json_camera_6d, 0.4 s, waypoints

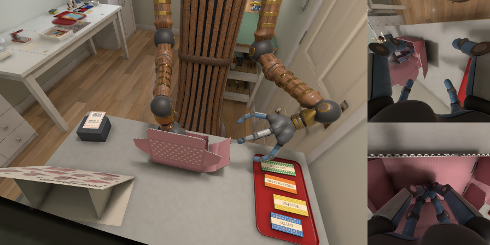R -37 141 843, 16 71 69, 54 53 -66, 0, tips 0 -8 179, 8 2 179, -2 9 180, -10 0 179. L 281 73 762, -73 39 57, 62 1 79, 153, tips 0 89 179, 84 0 179, 0 -83 179, -84 0 179. Base. Camera 751, 3 -66 -75
{"right": {"position": [-0.037, 0.141, 0.843], "rotation": [0.830, -0.474, 0.296, 0.536, 0.526, -0.660], "gripper": 0.000, "thumb": [0.000, -0.008, 0.179], "index": [0.008, 0.002, 0.179], "middle": [-0.002, 0.009, 0.180], "ring": [-0.010, 0.000, 0.179]}, "left": {"position": [0.281, 0.073, 0.762], "rotation": [-0.301, -0.922, 0.245, 0.619, 0.006, 0.785], "gripper": 0.153, "thumb": [0.000, 0.089, 0.179], "index": [0.084, 0.000, 0.179], "middle": [0.000, -0.083, 0.179], "ring": [-0.084, 0.000, 0.179]}, "base": [0.000, 0.000, 0.000]}

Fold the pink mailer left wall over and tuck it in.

{"right": {"position": [-0.037, 0.149, 0.855], "rotation": [0.828, -0.479, 0.293, 0.537, 0.523, -0.662], "gripper": 0.000, "thumb": [0.000, 0.024, 0.156], "index": [-0.035, 0.000, 0.144], "middle": [0.000, -0.035, 0.144], "ring": [0.030, 0.000, 0.145]}, "left": {"position": [0.273, 0.088, 0.788], "rotation": [-0.288, -0.928, 0.237, 0.601, 0.018, 0.799], "gripper": 0.122, "thumb": [0.000, 0.076, 0.179], "index": [0.064, 0.000, 0.179], "middle": [0.000, -0.063, 0.178], "ring": [-0.064, 0.000, 0.179]}, "base": [0.000, 0.000, 0.000]}
